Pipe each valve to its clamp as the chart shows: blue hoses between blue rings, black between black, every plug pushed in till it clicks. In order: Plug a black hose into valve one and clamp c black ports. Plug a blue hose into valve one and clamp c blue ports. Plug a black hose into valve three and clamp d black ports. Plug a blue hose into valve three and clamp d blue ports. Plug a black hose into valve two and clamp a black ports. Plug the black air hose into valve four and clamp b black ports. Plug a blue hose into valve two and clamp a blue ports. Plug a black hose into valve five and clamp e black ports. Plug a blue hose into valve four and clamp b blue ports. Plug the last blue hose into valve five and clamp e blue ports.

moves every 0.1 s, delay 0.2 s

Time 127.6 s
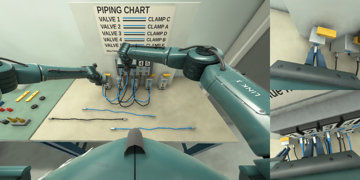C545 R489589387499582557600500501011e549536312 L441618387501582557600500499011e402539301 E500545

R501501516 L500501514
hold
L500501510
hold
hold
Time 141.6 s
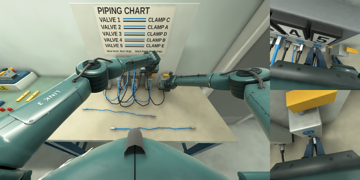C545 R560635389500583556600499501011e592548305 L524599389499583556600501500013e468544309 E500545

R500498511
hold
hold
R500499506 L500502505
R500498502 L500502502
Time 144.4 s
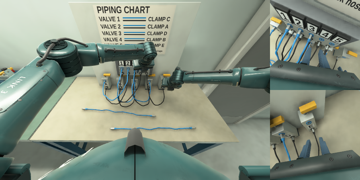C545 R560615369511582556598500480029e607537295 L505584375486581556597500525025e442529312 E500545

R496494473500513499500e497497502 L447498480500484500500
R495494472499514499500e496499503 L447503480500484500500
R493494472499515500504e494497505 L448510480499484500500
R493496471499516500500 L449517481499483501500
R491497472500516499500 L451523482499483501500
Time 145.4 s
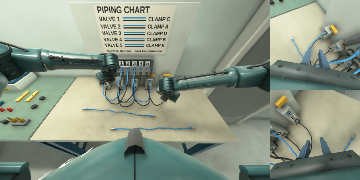C545 R552609340539582542572500431033e598538301 L451595354458582539567500574025e406532302 E500545

R479511484499516500500 L455529484500484500500e480512487
R478513485499517499500 L455530483499484500500e479511485
R477515487500517499500 L456529484500484500500e481512486
R477518489500516500500 L457530484500484501500
R479523492500516500500 L461532487500485501500
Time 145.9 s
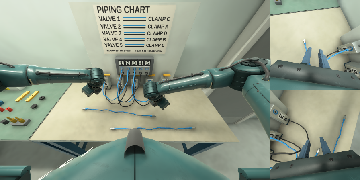C545 R541614331551582527547500412033e582544308 L426610345449582525543500590025e393539294 E500545

R482526494499515500500 L467534490500486500500
R488525498500510500500 L480529495500490500500
R495522501500505500500 L491522500500495500500
R499513501 L499512501
R500504500500500501500
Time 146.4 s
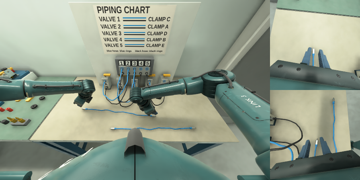C545 R532627327556582514524500403033e571556309 L410627340444582512520500598025e391547291 E500545

L500500500500500500500
hold
R500502501 L500502500
R500511501500499500500 L501511501500498500500
R499520501500497500500 L501521501500496500500e509508507
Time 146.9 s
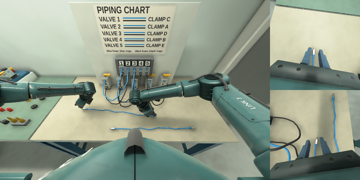C545 R532629328556582513524500403033e571556309 L410629341444582511520500598025e391548291 E500545

R499522501 L501524501500497500500
R500520501e494507499 L501521501500498500500
R500517501 L501518501
R500515500500499500500 L500515500
R500509499 L500510500
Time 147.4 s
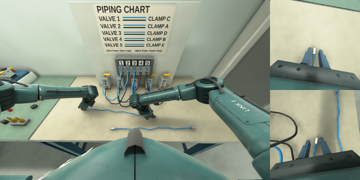C545 R532638328555582515526500404033e568561309 L410639341443582508515500599025e395553294 E500545

R500503500
R500503500500500500467 L500504500500500499475
hold
hold
hold
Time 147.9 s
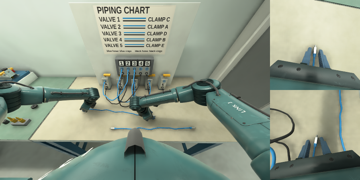C545 R531641329555582516527500404033e567562309 L410642342443582509515500599023e396554295 E500545

hold
hold
hold
hold
R500492501 L500492501
R499479501 L502479501
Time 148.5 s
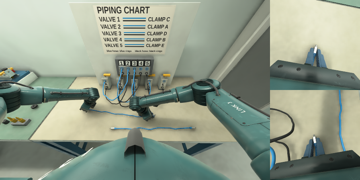C545 R531641329555582516527500404011e567562309 L410642341443582508515500599011e396554295 E500545

R498463501500498500500 L503463502501502500500
R498455500500496500500 L505455500502504500500e489477494
R498453500500493500500 L507455502502508500500e490475494
R498457500500490500500 L509460504503510500500e490477493
R499467501500490500500e507477502 L509471505503509500500e493486493
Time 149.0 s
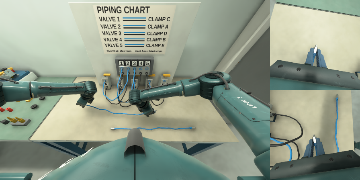C545 R530623328554582519533500406011e572552310 L413624342445582514522497598011e390545291 E500545

R500479501500493499500 L507482504502507500500e495492496
R500490500499496499500 L503492503501504500500
R500498500
hold
L501501500
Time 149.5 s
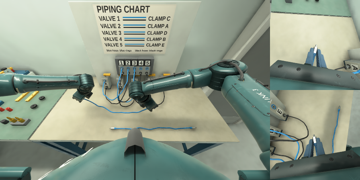C545 R530612328552582525544499410011e574545310 L415614343447581523532494595011e388540289 E500545

hold
hold
R500493500501496501500 L504495503501504499500
R500485501501492501500 L508490506502509499500
R501480502500488500500 L512487508503512499500
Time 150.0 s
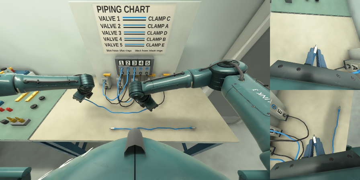C545 R530611328551582526546500411011e575544310 L416614344448582525534493594011e388540289 E500545

R500479502500485499500 L516488511504515498500
R499478505500484500500e511480497 L518489514505517497500
R498478507500484500500e510480497 L519491515505517497500
R497480509500484500500e511482496 L520493515504517497500
R495482512500484500500 L522495516504517497500
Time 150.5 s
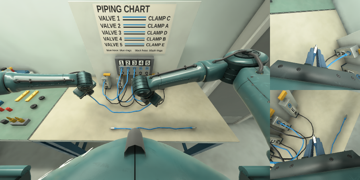C545 R530600331543582539567500426011e580535309 L425608350461581544558485580011e387537288 E500545

R493483515500484500500 L522498517504517496500
R490481518500485501500 L522496520504517495500e500498500
R489482520500485501500 L523499520504517495500e502498502
R487483523501486500500 L525499520504517495500
R485483526501486500500 L525500520504517494500
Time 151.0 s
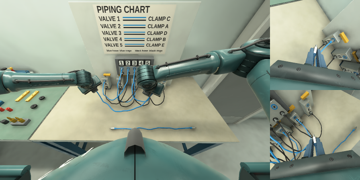C545 R526590339529582549586500449011e583528307 L437606360483579558578475557011e387537288 E500545

R483482528500486501500 L525501521503517493500
R482482530500487501500 L526502520503517493500
R482482531501487501500e493492501 L527502519503517493500
R483482531501487500500 L527502518503516492500
R484483530501487500500 L527503515502515492500
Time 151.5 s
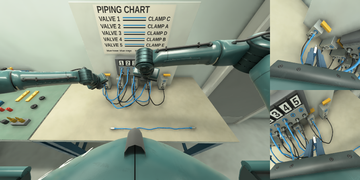C545 R517581354516582555596500472011e581525307 L451607370512576564588462528011e389539290 E500545

R487485528501487501500 L526504508502514491500
R492489526501488501500 L523504502502513490500e503502503
R498499522500490500500 L519507499501510491500
R500511520500492500500 L516510501501507493500
R501523521501494500500e498512503 L514515506500505495500
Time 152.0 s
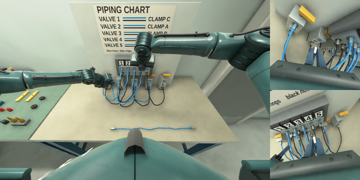C545 R511575369504582557600500494011e579524308 L464609375539569560585447505011e392541293 E500545

R501530522501496500500e497515503 L512517511500504497500
R501527518e494516504 L510514511
R500520513e494512503 L507510508
R500510506 L503505504
hold
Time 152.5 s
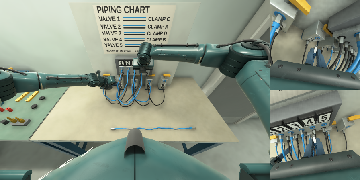C545 R511588379500582557600500500011e576532309 L470616379546567558582443500011e399545298 E500545

R500500500 L500500500
hold
hold
R499500506 L502501506499501500500
R499500513 L503503512499502500500e512497508
R500501514 L502502514e510501506
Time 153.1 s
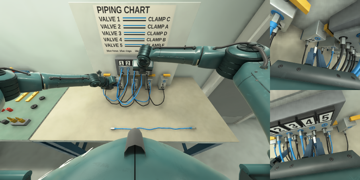C545 R511588380500582558600500500011e576533310 L470617380547567557582443500011e400544299 E500545

R500501512 L501502511e507505504
R500500510500499500500 L501499511
R500500509 L501500510
R500501510 L500501510
R500501511 L500501511
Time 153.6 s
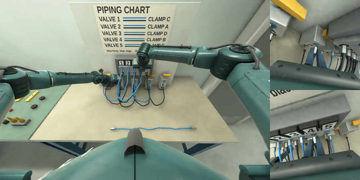C545 R511589386500582557600500501011e572534311 L471618386547568557582443500011e405546302 E500545

R500501513 L501501513501500499500
R500502515 L501501515
R500502513 L501501513501500500500
hold
R500501511502500501500
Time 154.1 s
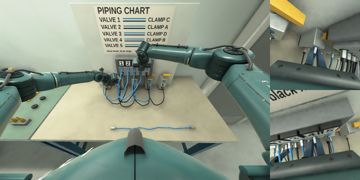C545 R511589390500583556600499501011e569535313 L471618390548568556582443499011e406550304 E500545

hold
L501501510
R500501506 L501501506
R500501502 L501501502
R500501500 L501501500
R500501499 L501501499
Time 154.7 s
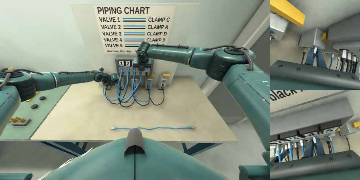C545 R511589388500582557600500500011e571535311 L471618388548568556582443499011e405548302 E500545

hold
hold
R500501499500500500514 L501501499500500500515
L501501499500500500514
hold
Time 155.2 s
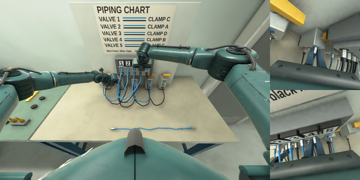C545 R511589388499582558600500501016e571535311 L471618388548567557582443499012e405548302 E500545

L499500500
hold
hold
hold
R500494497 L494491494e492488496
R501489493500502500500 L488482488500499500500e485478493
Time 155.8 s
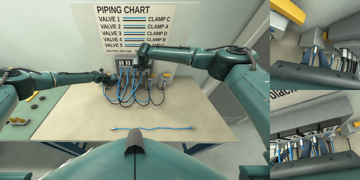C545 R511589388499582558600500501025e572535311 L471618388548567557582443499025e405548302 E500545

R504484488500505500500e505487498 L482472481500497501500e478469487
R508485484499508500500 L480469474500495503500e473473481
R517490479499512500500 L482466469500493505500e470479476
R526500474499515499500 L485469464499491506505e473485475
R533505471500517499500 L488471462499490507500
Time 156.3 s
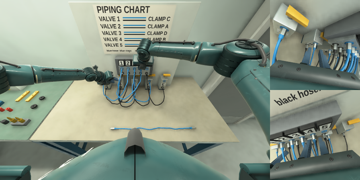C545 R514583382504582557600501491025e576529310 L463606378542568559584445503025e393535294 E500545

R538511469500518500500 L491476461499490507500
R539513469499518500500 L494480462499490507500
R539517468499519500500e524502491 L495487463498490507500
R537519467499519499500e522503491 L497495464498489507500
R535520467499519499500e521506491 L498503465498489507504
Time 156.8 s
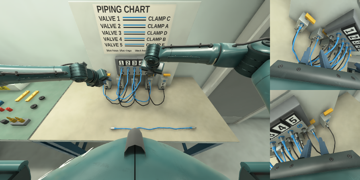C545 R533586366522582553592501461025e589529305 L458592358522573564588456519030e384530284 E500545

R533521466499518500500e517510492 L500511467497488507500
R531521466499518500503e518509491 L501517468497487507500
R529522465499519499500 L503523469496487507500
R528522465499519499496 L504527470496487507504
R528521465499518500500 L506528471496487506500e530513527
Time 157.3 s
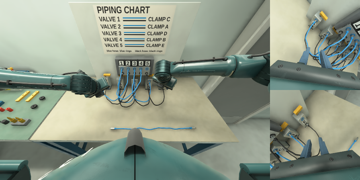C545 R551598348539582542573501432028e599534300 L457597340499578563586469540034e389531290 E500545

R530521465499518500500 L508528472496486506500e535514528
R531521465500519499500 L509526471495486506500
R532520465500519499500 L510523471495485506500
R533519465499518500500e520508482 L511519471495485505500
R534519466499518500500 L511517471495486505505
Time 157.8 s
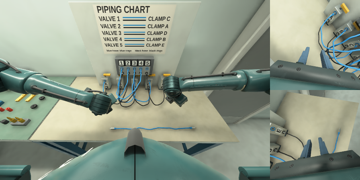C545 R567609329551582527546501411024e609541293 L461611324475581553576482563038e407540303 E500545

R535519467500518500500 L512516472495486505500
R534520469500518500500 L511516474494485504500
R528522475499516500500 L510517479494487503497
R521523482499514499500 L507520485495489503500e519518502
R512522491500510499500 L504521493497493502500
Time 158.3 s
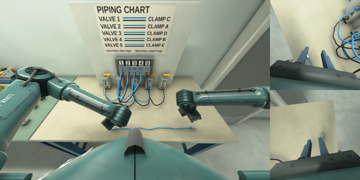C545 R585620311556582508514500401024e620546281 L467620309455582536556495582043e423553308 E500545

R505520498500505500500 L502519498498496501500
R501512500500502500500 L500512500
R500504500
hold
hold
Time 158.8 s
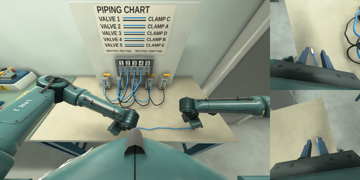C545 R589629308558582501501500400024e620550280 L468629306449582528548500588040e427559308 E500545

R501510499e498502502 L499511500500499500503
R503520497e498505502 L497522500500498500497
R503523497e496508503 L497524500500498500500
R502521498500501500500 L498521500500498500500
R500518499 L500518499
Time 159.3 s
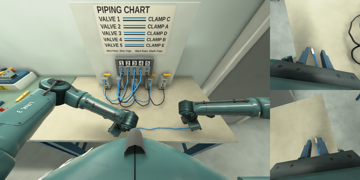C545 R590636307558582501501500400024e619552281 L467636306449582526547500589037e428562307 E500545

R500515500 L500515499
R500508500 L500509500
R500503500
R500503500500500501476 L500503500500500499463
hold
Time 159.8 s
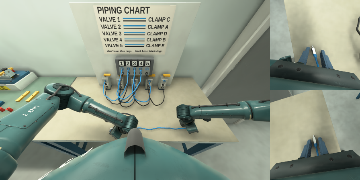C545 R591641307558582501501500400024e617555283 L467642307448582526545500589037e429566307 E500545

hold
hold
hold
hold
hold
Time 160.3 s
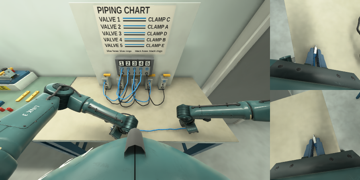C545 R590641307557582500501500400011e617555283 L467642306449582526545500589012e428566307 E500545

hold
R500492501500499500500 L501492502
R499480502 L502479502500501500500e498487504
R498465502500498500500 L503465502500502500500e498479506
R497458502500496500500 L504457502500503500500e498476506
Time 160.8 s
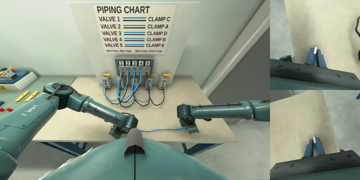C545 R590637307557582501502500400011e618553281 L468638306449582526546500589011e428563307 E500545

R496458505500493500500 L506455505500504500500e498474506
R495463508500491500500 L507458509500506501500e503468507
R495473508500492499500 L507467509500506501500e506465507
R497484508500493499500 L506478508500505500500e504474504
R498492505 L504489505
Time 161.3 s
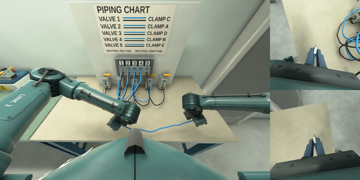C545 R588617310557582508514500401011e622544279 L471616309452582531553500585011e428547310 E500545

hold
hold
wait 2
R498495505500496500500 L503492505500503500500e503487501
R496489511500491500500e500497500 L507483512500506500500e506474502
R494486518500487501500e499489502 L512476518500509500500e504471501
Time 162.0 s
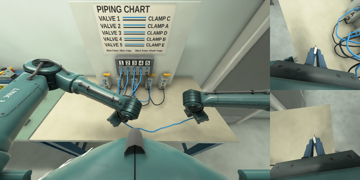C545 R587615311557582510518500402011e622543279 L472613311452582532556500583011e429542311 E500545

R493487522500485501500 L514474522500511500500e504477499
R492487526501483500500 L516474525500512500500e502480499
R491490527501482500500 L517475527500513500500
R490493527500482500500 L518476528500513500500
R490496528500482500500 L519479528500513500500
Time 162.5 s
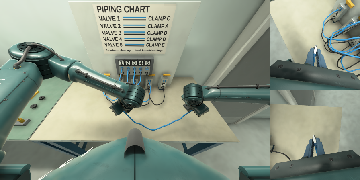C545 R584608322552582525543500410011e621539280 L479600322459582540570500571011e431530311 E500545

R489498529501482500500 L521480529500513500500
R488500529501482500500 L521481529500513500500
R487502529500482501500e495495506 L522481529501513500500
R486503530500482501500 L524482530501514499500
R486505530501483500500 L525483530500514500500
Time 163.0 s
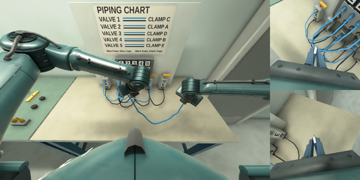C545 R577607338541582540571500429011e618537283 L490589337470582549585501552011e434525310 E500545

R485507530501483500500 L526484529500514500500
R484507530501482501500 L527486528500514500500
R484505530500482501500 L528486528501514500500
R484503530500482500500 L529486527501513499500
R484500529501482500500e492497508 L529486526500512499500
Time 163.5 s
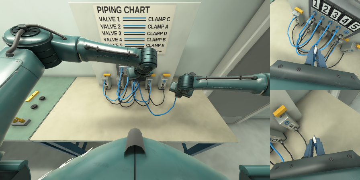C545 R570610354525582551590500456011e614538288 L504580353483582555596501528011e441523310 E500545

R486497528501483501500 L528489526500511500500
R488495528501483501500 L526493525500510500500
R491498526500485500500 L521502523500509500500
R493502523500487500500 L516511523501507500500
R496510520501491500500 L509522524501505500500
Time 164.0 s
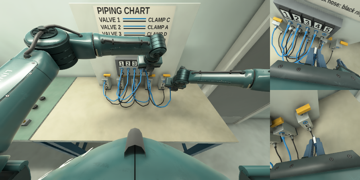C545 R562611370507582557599500487011e610538292 L519575367495582557600500508011e452525311 E500545

R498515517501494500500 L504529523500504500500
R500515513500497500500e491505508 L501528519
R500511509 L500521513
R500504504 L500510506
L500503501
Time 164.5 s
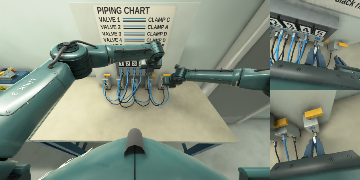C545 R560616379500582557600500500011e606540296 L523587379499582557600501500011e458534311 E500545

R500500500
hold
L500500500
R500501503500499500500 L500501503500501500500
R499502509 L501502509
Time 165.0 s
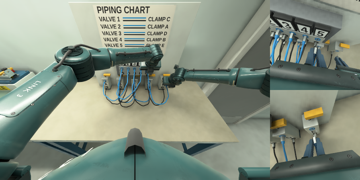C545 R560617380500582557600500500011e605540296 L523588380500582557600500500011e458535311 E500545

R499502512 L501503512
R499502511 L501502511
R499501510 L500500509
R500500510 L500500509
R500500510 L500501509
